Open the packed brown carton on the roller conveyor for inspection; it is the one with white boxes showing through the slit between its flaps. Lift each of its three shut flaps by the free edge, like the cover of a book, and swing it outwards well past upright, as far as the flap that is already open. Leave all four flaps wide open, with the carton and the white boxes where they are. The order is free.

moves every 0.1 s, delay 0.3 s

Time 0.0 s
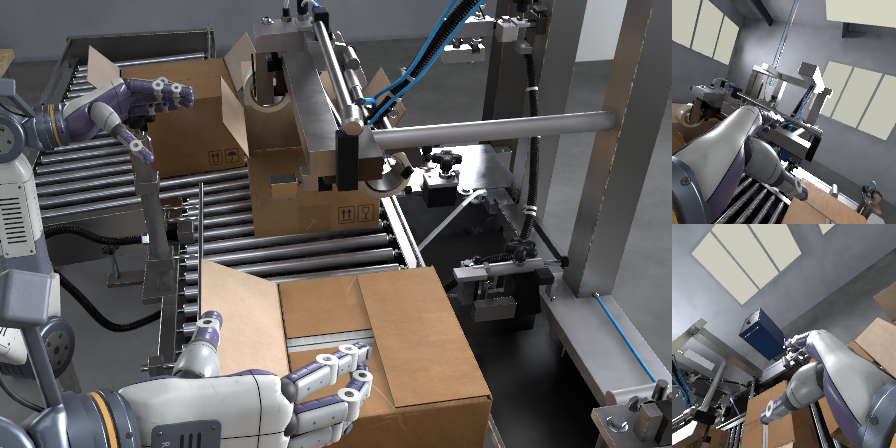C535 R492592342528529592595504470096t515488623i521606624m504606625r487607622l472604602e457631242 L442609466592531476464543417096t515512623i521394624m504394625r487393622l472396602e387685434

hold
R500497500 L500498500
R500491500e500491500 L500491500e500491500
R500483500e500483500 L500483500e500482499
R500475500e500476500 L500475500e500475501
R499471500e502473502 L499471500e501473506
R499472500e502473501 L500472500e501474506
R500476500e501476500 L500476500e501477502
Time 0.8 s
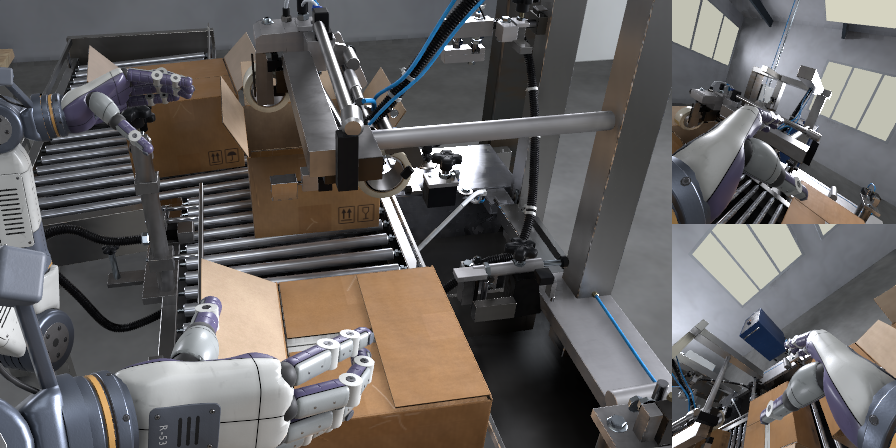C535 R493586342528529592595504470096t515488623i521606624m504606625r487607622l472604602e458625242 L442602466592531476464544417096t515512623i521394624m504394625r487393622l472396602e387679434

R501479500e500479500 L500479500e500479499
R501479500e500479500 L500479500e500479498
R500482500e498480499 L500481500e499480496
R500487500e497484497 L500486500e498484492
Re498494499
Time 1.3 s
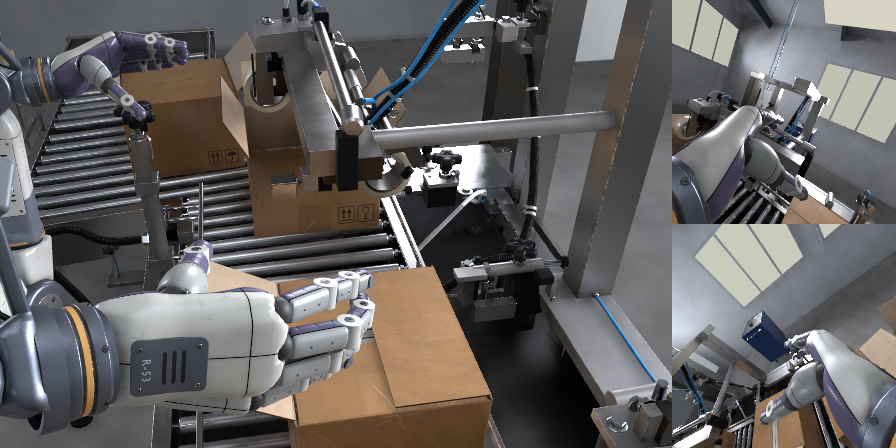C535 R492574342528529592595504470096t515488623i521606624m504606625r487607622l472604602e458613243 L442590466592531476464543417096t515512623i521394624m504394625r487393622l472396602e387667436

hold
hold
hold
L500500500
hold
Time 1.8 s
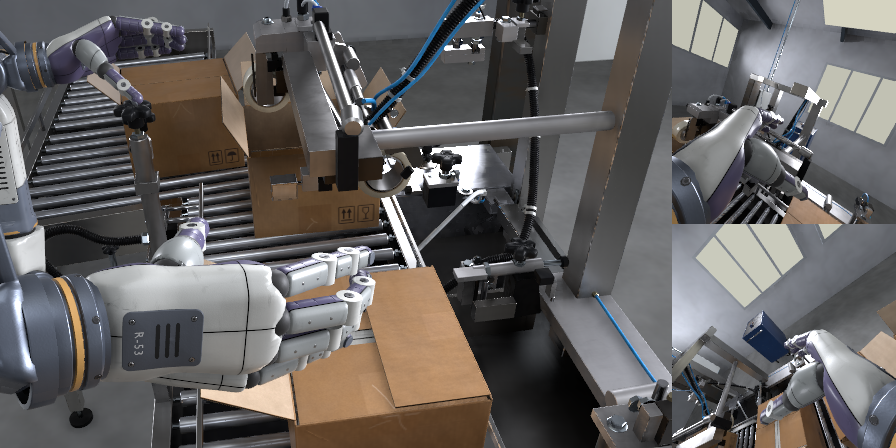C535 R492570342528529592595504470096t515488623i521606624m504606625r487607622l472604602e457610242 L442587466592531476464543417096t515512623i521394624m504394625r487393622l472396602e387663434

B500505508
B500516523
B500530542
B502540555
B504545563
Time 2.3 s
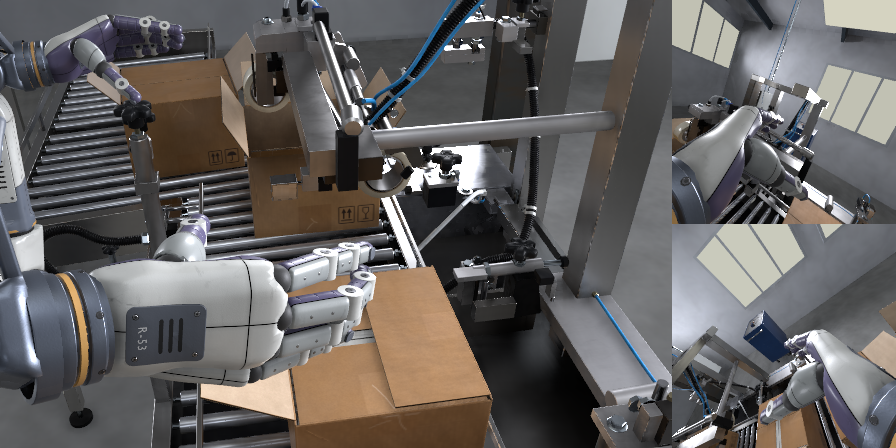C535 R492570346525528592596504472096t515488623i521606624m504606625r487607622l472604602e460609247 L438586469593531479466544417096t515512623i521394624m504394625r487393622l472396602e383663437

B505544562
B506538554
B505528540
B503514521
hold
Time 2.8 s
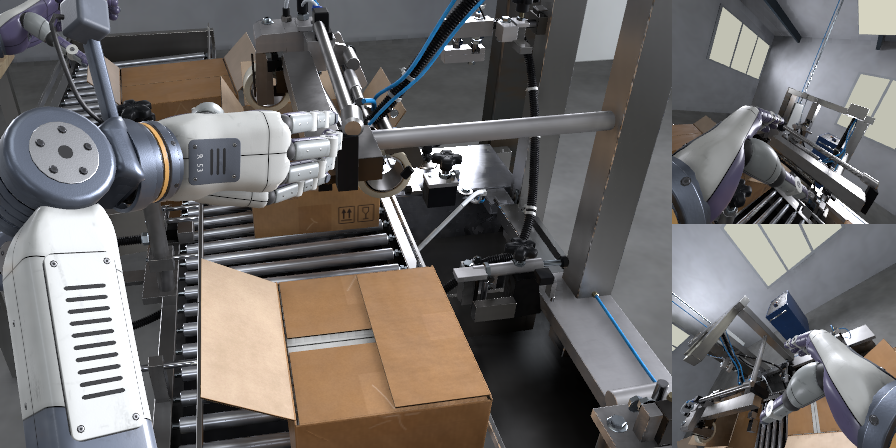C535 R484570399505530595600504493096t515488623i521606624m504606625r487607622l472604602e474610292 L405587508595530499485543411096t515512623i521394624m504394625r487393622l472396602e359663461

hold
hold
hold
hold
hold
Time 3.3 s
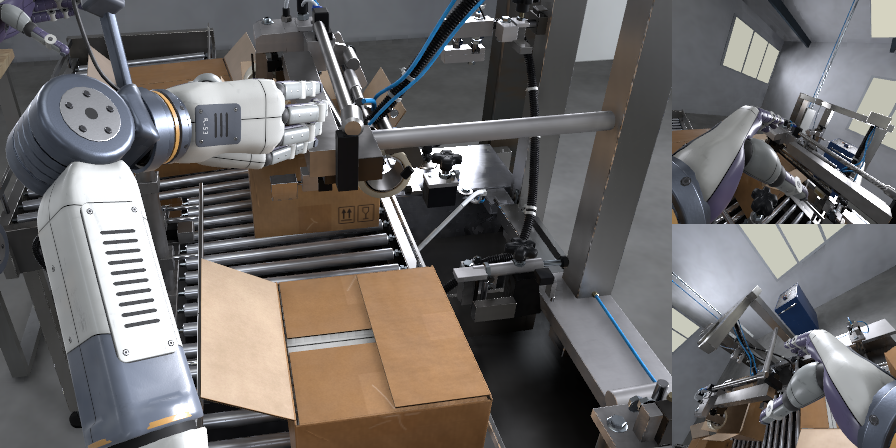C535 R483570404502529596600504497096t515488623i521606624m504606625r487607622l472604602e476609300 L400586510595531502488544411096t515512623i521394624m504394625r487393622l472396602e355663465

hold
R501500498
hold
hold
R499502501499500501500t500501500i500499500m500499500r500499500l500499500
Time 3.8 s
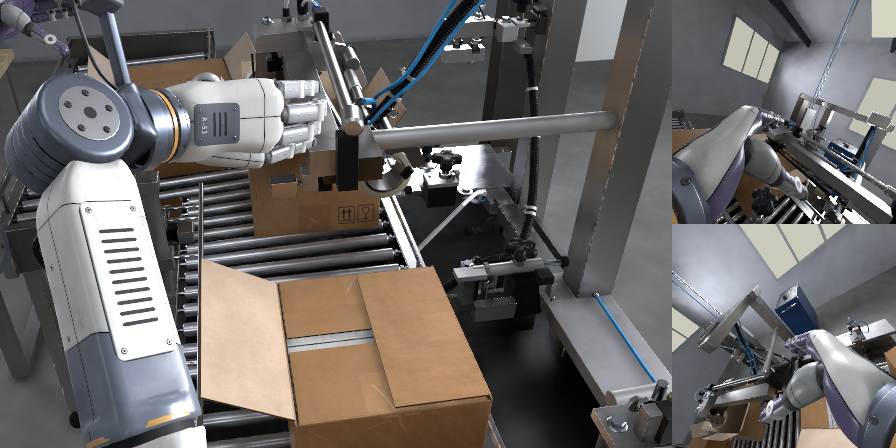C535 R482570405502529596600504497096t515488623i521606624m504606625r487607622l472604602e476609300 L399587511595531502488543411096t515512623i521394624m504394625r487393622l472396602e355663465

R497513503497498506500t500511501i500488501m500488500r500488500l500491505
R496526504495497513500i500487501l500492504
R493541505492495521500t500515501i500487501m500488500r500489500
R490549505489494527500t500513500i500488500m500488500r500488500l501490504
R485552504488493530500t500513500i500488500m500488500r500488500l500487502
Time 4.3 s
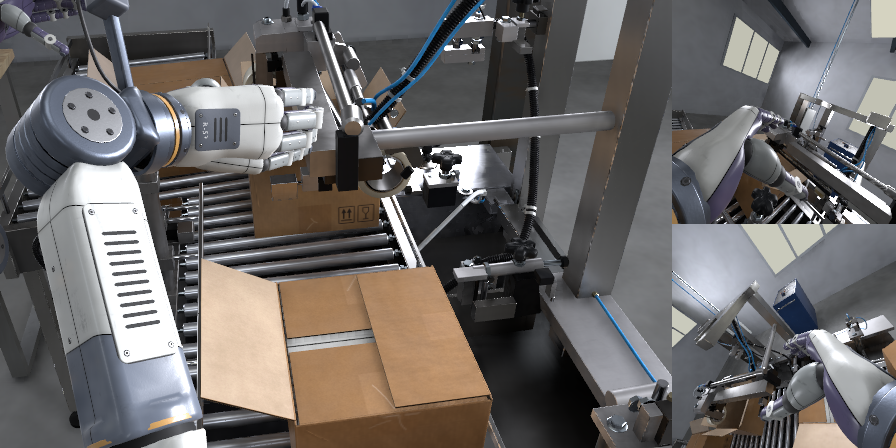C535 R481575406497532595599512499085t515497624i521595625m504597625r488597622l472598606e476610300 L399587511595531502488543411096t515512623i521394624m504394625r487393622l472396602e355663465

R480552503488493532500t500512500i500490500m500488500r500488500l500487501
R474549501489493535500t500511500i500490500m500488500r500488500l500490500
R470546499489494538500t500506500i500497500m500499500r500494500l500498500
R466540497490494541500t500501500i500496500m500496500r500496500l500497500
R464532497491495542500t500499500m500499500r500498500
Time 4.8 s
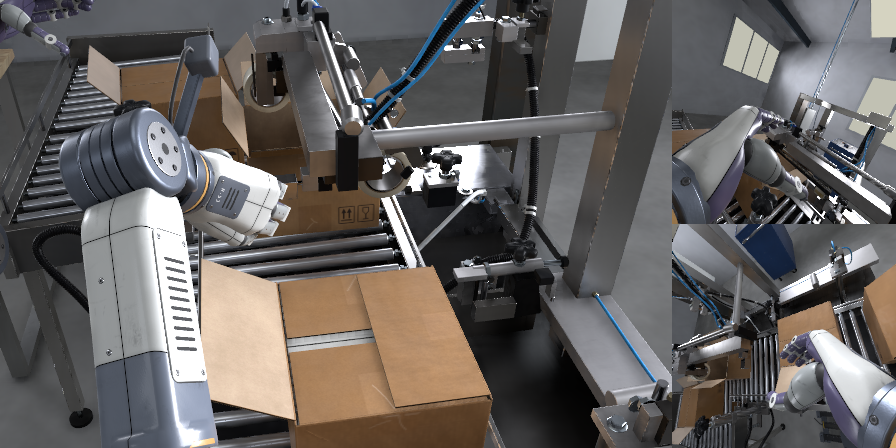C535 R471600407468540586580560502049t515515624i521579626m504580625r488580622l473580609e473617300 L399587511595531502488543411096t515512623i521394624m504394625r487393622l472396602e355663465

R464522498493496544500t501511498i500492499m500494499
R464513500494497544500t500503500i500499500m500497500
R469503503495498544500t500509499i500495499m500497500e488526510
R473495505496500545500t499496501i500503500m500500501
R481487509498502546500i500502500
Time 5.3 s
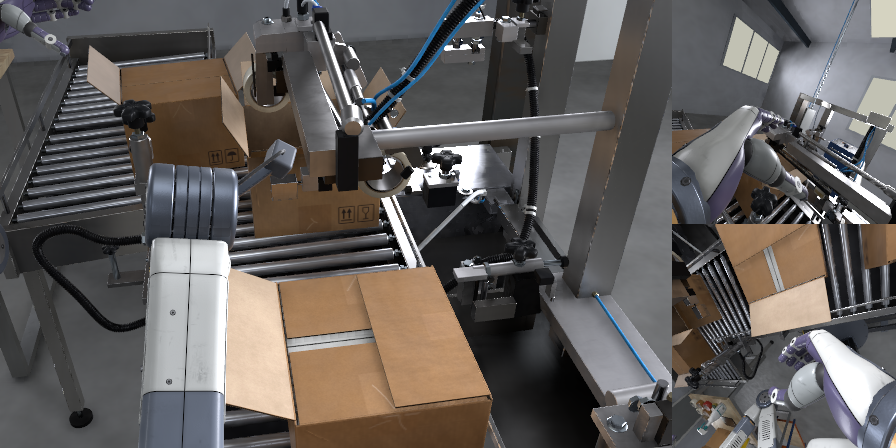C535 R453614406439515578518598495035t516523624i521572625m504574625r488575622l473577609e469628302 L399587511595531502488544411096t515512623i521394624m504394625r487393622l472396602e355663465

R488482511498504545500m500501500
R497477514499505545500t500498500
R504475517499507544500
R513474520499509544500
R521476522499510543500
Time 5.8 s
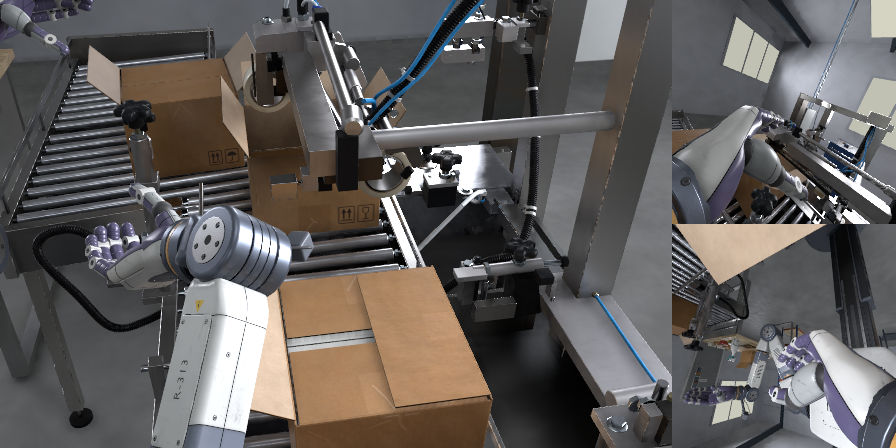C535 R444606411448472581443582492040t515520625i521574625m504575626r488575622l473577609e462640308 L399587511595531502488544411096t515512623i521394624m504394625r487393622l472396602e355663465

R530478523499511544500
R536481524499511544500
R541486524498512543500
R545492524497513542500
R548498522497513541500
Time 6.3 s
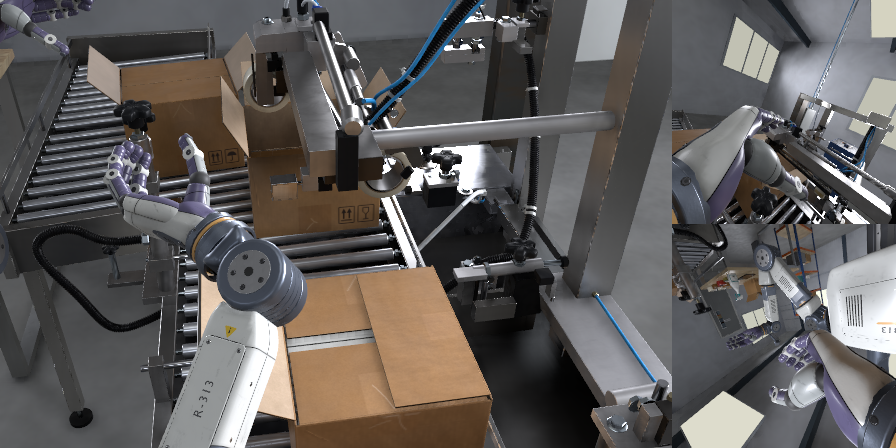C535 R457593422494451587402519504040t515519624i521574625m504575625r488575622l473577609e455650315 L399587511595531502488544411096t515512623i521394624m504394625r487393622l472396602e355663465

R549504520497513539500
R549510519497513539500
R548515518496513539500
R546522516496513538500
R543527513495513537500
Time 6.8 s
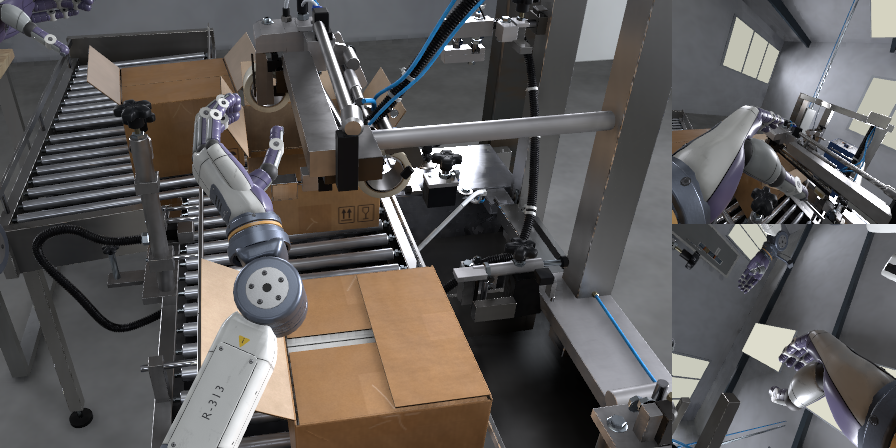C535 R483593433542470586416452524040t515519624i521574625m504575625r488575622l473577609e450654321 L399587511595531502488544411096t515512623i521394624m504394625r487393622l472396602e355663465

R540533511495513537500
R537537509495513536500
R533543507494513536500
R528545505494513534500
R523548502494513533500e512488498
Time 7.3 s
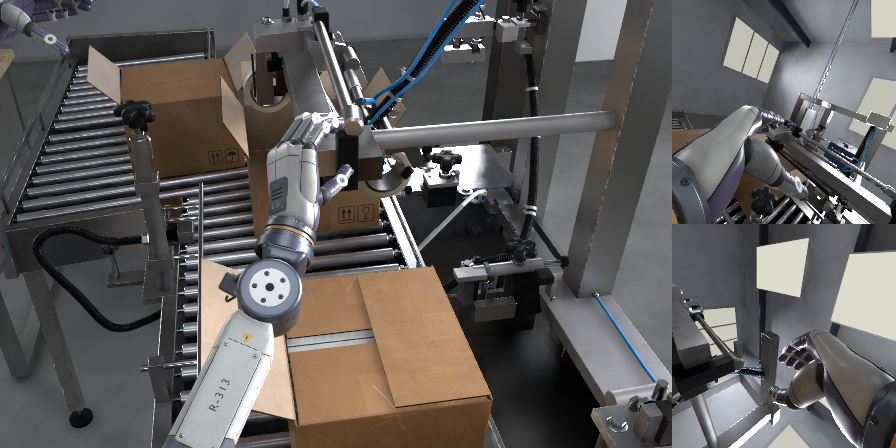C535 R505610439565513575469415542040t515519624i521574625m504575625r488575622l473577609e452652322 L399587511595531502488544411096t515512623i521394624m504394625r487393622l472396602e355663465

R518550499494513532500e509491501
R514550496493514528500
R511552494491514525500
R505552493491514523500
R500551493492513521500
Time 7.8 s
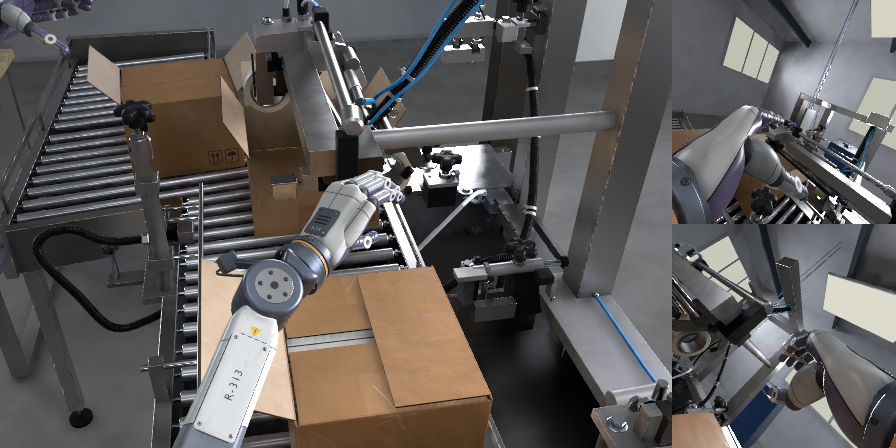C535 R516636439560556557528419551040t515519624i521574625m504575625r488575622l473577609e457648322 L399587511595531502488544411096t515512623i521394624m504394625r487393622l472396602e355663465

R497543494494510516500
R498529496495506511500
R499516497497503506500
hold
hold
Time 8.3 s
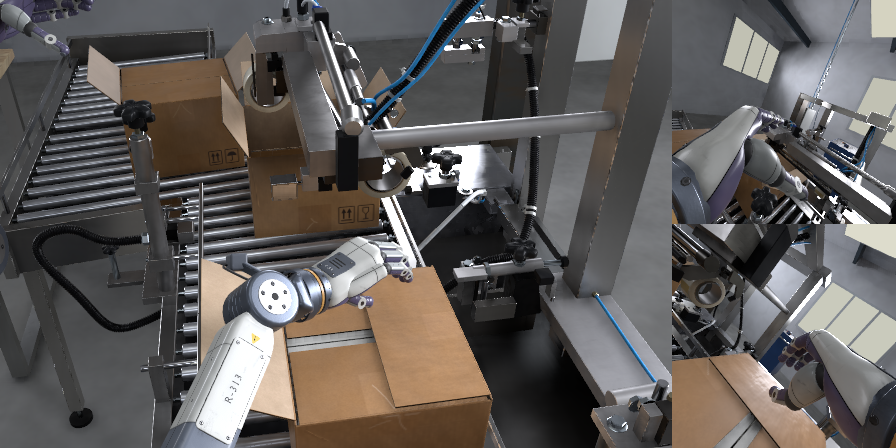C535 R516659435547580538561440551040t515519624i521574625m504575625r488575622l473577609e453652326 L399587511595531502488543411096t515512623i521394624m504394625r487393622l472396602e355663465

hold
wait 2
R499507499e500501498
R498514499e497503497
R498518498
R499517498
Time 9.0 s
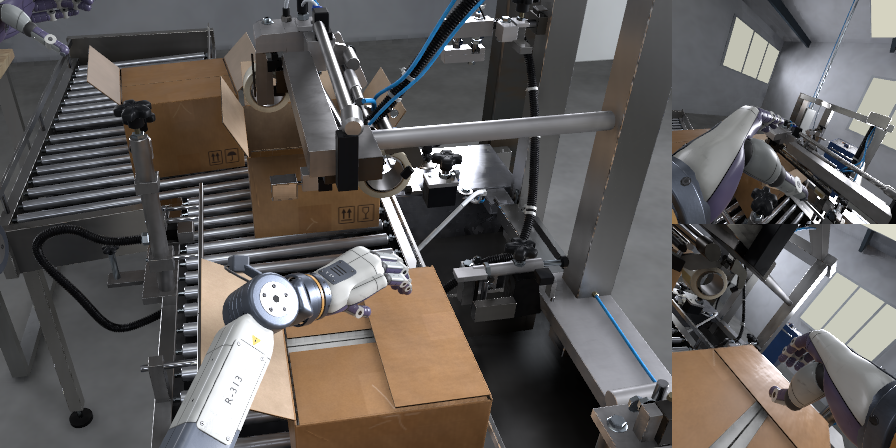C535 R516661435546581537563441551040t515519624i521574625m504575625r488575622l473577609e453652326 L399587511595531502488543411096t515512623i521394624m504394625r487393622l472396602e355663465

R502515499
R506512500
R509507502
R509503502
R506498501
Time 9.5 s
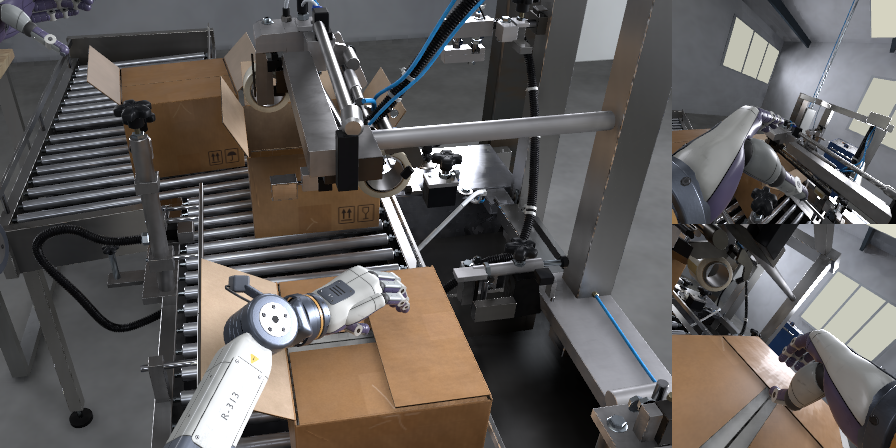C535 R516669434546581537563441551040t515519624i521574625m504575625r488575622l473577609e450654326 L399586511595531502488544411096t515512623i521394624m504394625r487393622l472396602e355663465

R504496500
R503493500
R503490500t499503500
R503487500t498505500
R504486500
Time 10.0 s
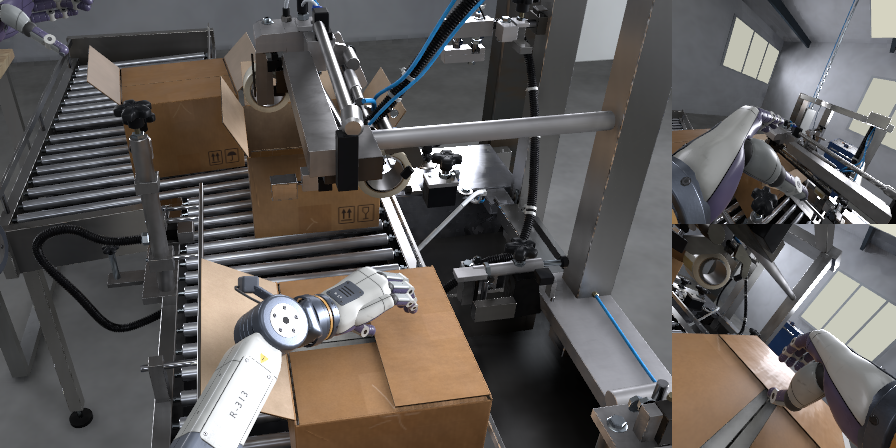C535 R518668435545581537563441551044t516516625i521574625m504575625r488575622l473577609e452653327 L399587511595531502488544411096t515512623i521394624m504394625r487393622l472396602e355663465

R505484500t498507499
R505484500t497507499
R506485500t497507499
R505486501t497507499
R495490499e504497496
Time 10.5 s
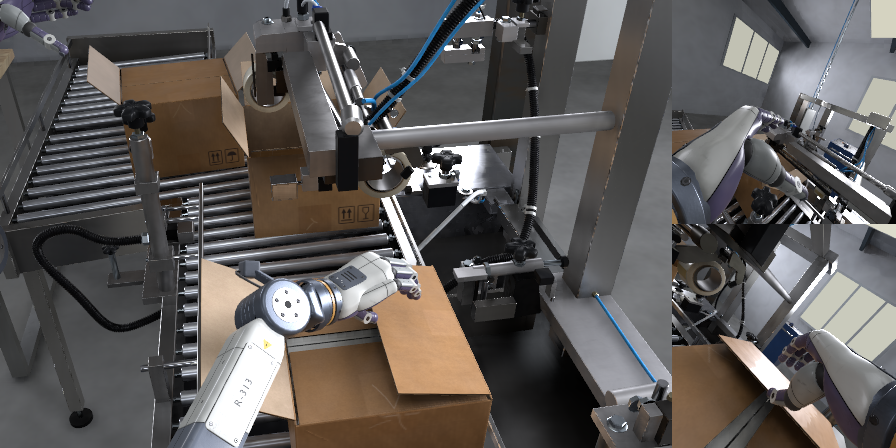C535 R519661435545581537563441551042t516517625i521574625m504575625r488575622l473577609e455650327 L399586511595530502488544411096t515512623i521394624m504394625r487393622l472396602e355663465

R485495497
R485499497t499501500
Rt501497500
Rt501496501
hold
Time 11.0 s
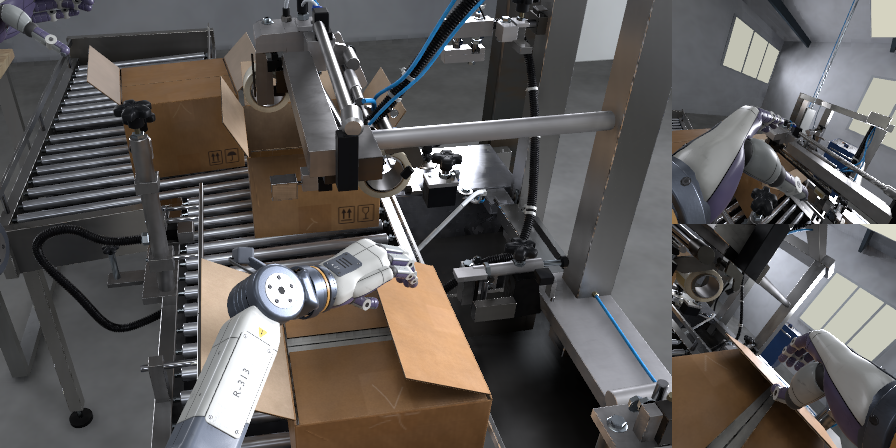C535 R516657434546581537563441551036t513524624i521574625m504575625r488575622l473577609e455650326 L400587511595531502488544411096t515512623i521394624m504394625r487393622l472396602e355663465

Rt501498500
hold
R500502500
R502513501500499500500
R506524502
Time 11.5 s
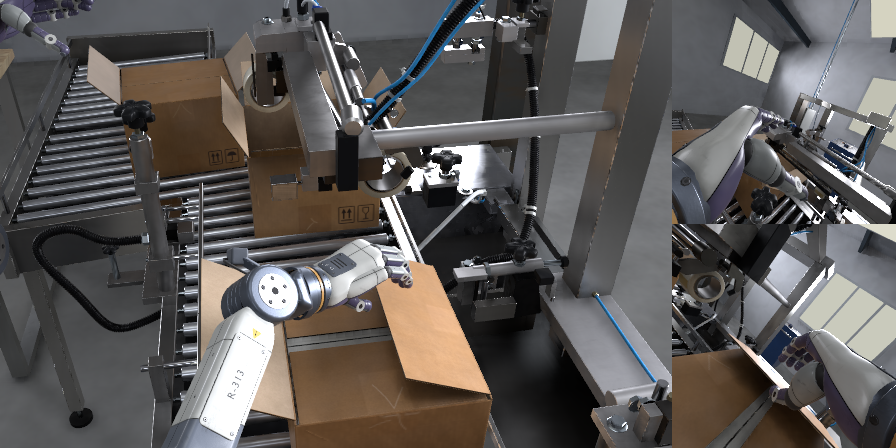C535 R516657434546581537563441551040t515520624i521574625m504575625r488575622l473577609e455650326 L399587511595531502488544411096t515512623i521394624m504394625r487393622l472396602e355663465

R511524502
R515514503
R517504503
R517496503
R514486502
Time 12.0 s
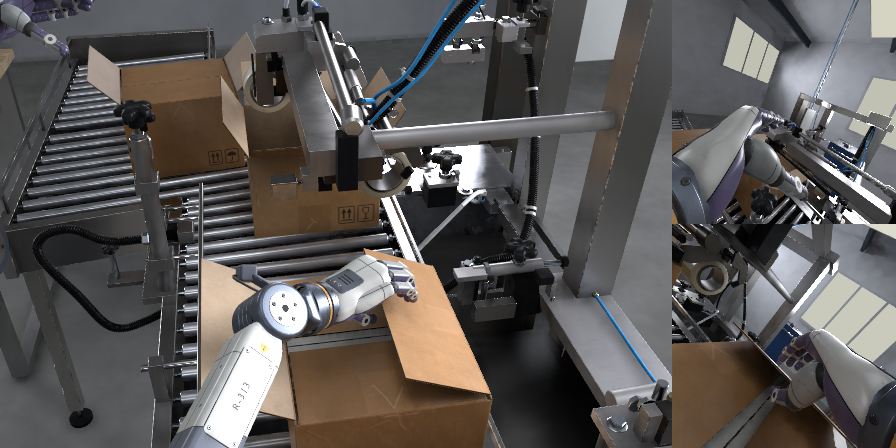C535 R520665435545581537562441552040t515519624i521574625m504575625r488575622l473577609e454651327 L399587511595531502488543411096t515512623i521394624m504394625r487393622l472396602e355663465

R511478501
R515471498500501499500
R521468496501502498500e517482499
R528469494e518480500
R532473494501502499500e516480502
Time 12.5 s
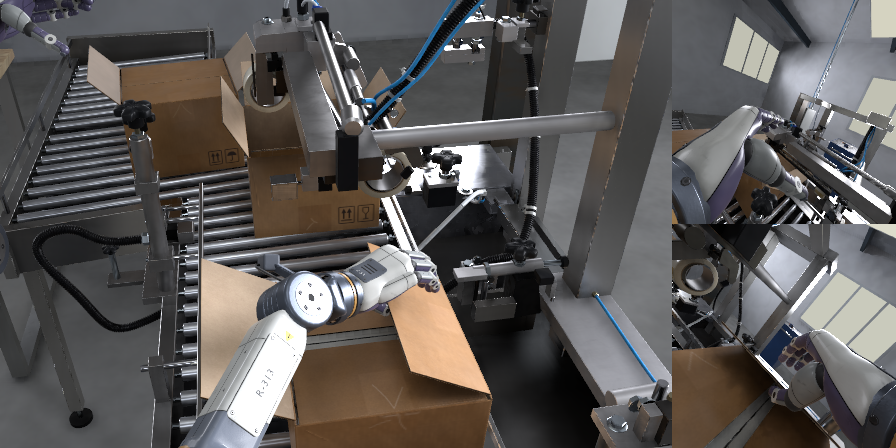C535 R527658436546581537562441551040t515519624i521574625m504575625r488575622l473577609e459646329 L399587511595531502488544411096t515512623i521394624m504394625r487393622l472396602e355663465

R535479495501502499500e513482505
R536485496502502498500e512483507
R537491496502502498500
R538496496501502498500t499500501
R538501495501502498500
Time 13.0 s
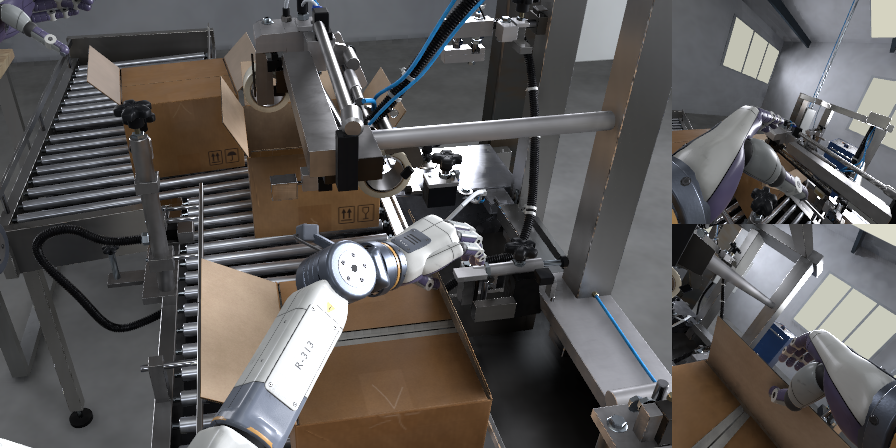C535 R543645433549579537563438548041t515519624i521574625m504575625r488575622l473577609e467637331 L399587511595531502488544411096t515512623i521394624m504394625r487393622l472396602e355663465

R536507495501502498500
R533513495501502498500t500501500
R531517495501502498500
R528521495501502498500t500500499
R525523494502502498500
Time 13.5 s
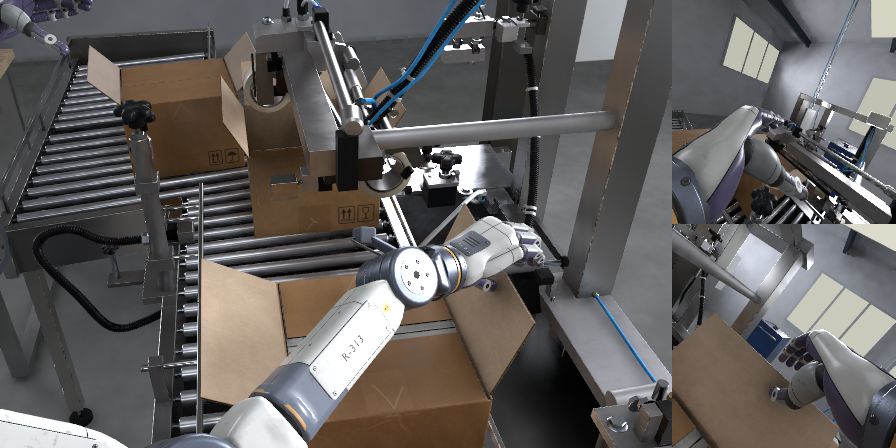C535 R561647431553577537562436545041t515519625i521574625m504575625r488575622l473577609e470630337 L399587511595531502488544411096t515512623i521394624m504394625r487393622l472396602e355663465

R518522494501502498500
R510517495501502499500
R495504496500502500500
R481491495499502502500
R466481495498501503500
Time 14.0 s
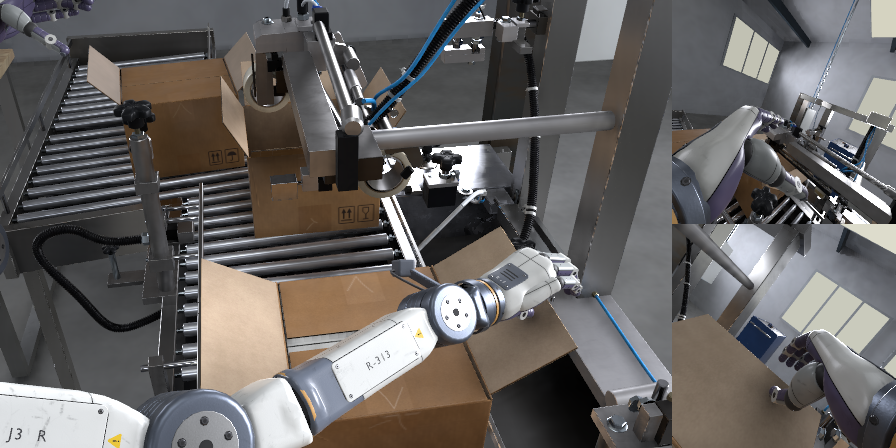C535 R572657429556574537562433541040t515519624i521574625m504575625r488575622l473577609e469628347 L399587511595531502488543411096t515512623i521394624m504394625r487393622l472396602e355663465

R456478495497499504500e499513458
R450483497497494503500
R448489498498490503500
R447496500498486503500
R447499501498484502500
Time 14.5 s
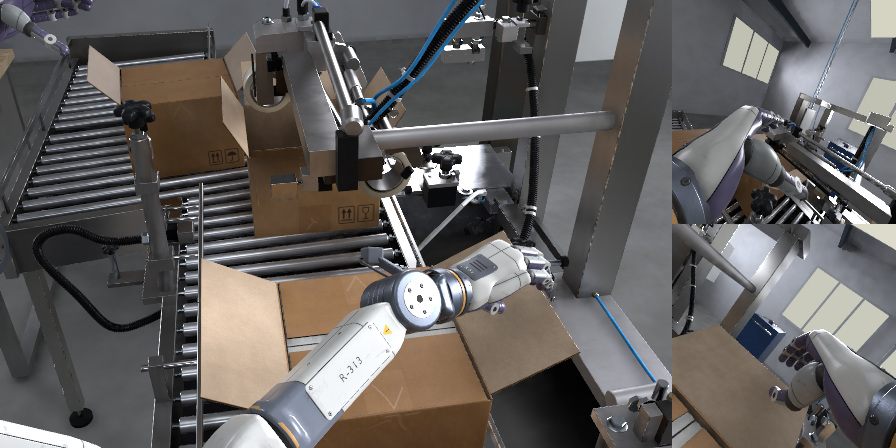C535 R556649426552578535564437544041t515519624i521574625m504575625r488575622l473577609e467636331 L399586511595531502488544411096t515512623i521394624m504394625r487393622l472396602e355663465

R448501502499483501500
R448504503499482502500
R448507504499482502500e502491473
R449512505500482501500e501492476
R455522507501484500500
